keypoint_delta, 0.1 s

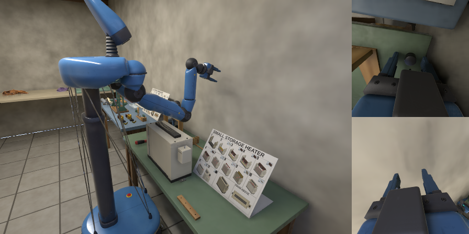R 275 138 1275, 80 36 48, -31 93 -19, 60. L 9 689 1759, 0 100 0, 88 0 48, 62. Base. Camera 708, 0 32 95, 100 0 0

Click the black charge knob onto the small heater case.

R500500500 L500500499500500502500501502
